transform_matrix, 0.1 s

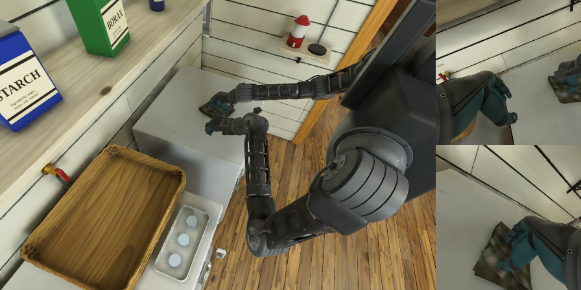R 578 -186 37, 10 -3 -99, 99 -14 10, 43, tips 15 17 125, 21 75 125, 4 76 125, -13 76 122. L 455 15 149, 22 -21 -95, -95 -27 -17, 36, tips 15 -21 124, 21 -72 125, 4 -72 125, -12 -73 122. Base. Camera 188 552 860, 26 -53 -80, -83 -54 9
right matrix: 0.140 0.985 0.100 0.578 0.990 -0.138 -0.026 -0.186 -0.011 0.102 -0.995 0.037; gripper: 0.043; thumb: 0.015 0.017 0.125; index: 0.021 0.075 0.125; middle: 0.004 0.076 0.125; ring: -0.013 0.076 0.122
left matrix: 0.219 -0.950 0.224 0.455 -0.941 -0.266 -0.207 0.015 0.256 -0.165 -0.952 0.149; gripper: 0.036; thumb: 0.015 -0.021 0.124; index: 0.021 -0.072 0.125; middle: 0.004 -0.072 0.125; ring: -0.012 -0.073 0.122
base: 0.000 0.000 0.000

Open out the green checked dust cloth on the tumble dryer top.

right matrix: 0.176 0.968 0.178 0.577 0.984 -0.170 -0.048 -0.183 -0.016 0.183 -0.983 0.038; gripper: 0.036; thumb: 0.015 0.019 0.125; index: 0.021 0.071 0.125; middle: 0.004 0.071 0.125; ring: -0.013 0.071 0.122
left matrix: 0.219 -0.949 0.224 0.455 -0.941 -0.267 -0.207 0.015 0.257 -0.166 -0.952 0.148; ring: -0.012 -0.074 0.122
